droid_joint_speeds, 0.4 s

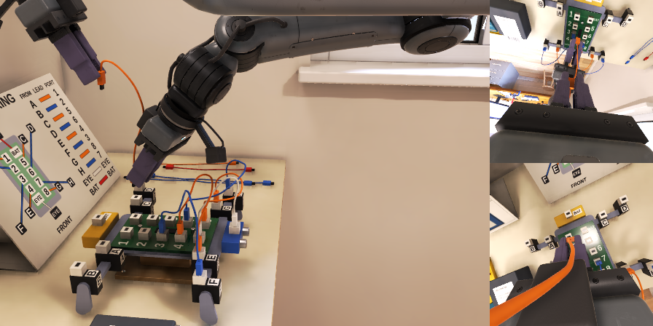R joints 55 -3 -96 89 -42 -39 87, 320 249 181, 18 54 -82, 93 -36 -4, 13. L joints 39 88 -42 127 -72 22 34, 320 309 353, -7 -50 -87, 99 -13 0, 13. Torso joints 607. Base. Camera -409 92 504, 92 -2 -38, -2 -100 0

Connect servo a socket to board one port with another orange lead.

[0.05, -0.07, -0.04, -0.11, -0.05, 0.13, -0.05, 1.00, -0.25, 0.08, -0.22, -0.09, 0.34, -0.13, -0.24, 1.00, 0.003, 0.000, 0.000, 0.000]
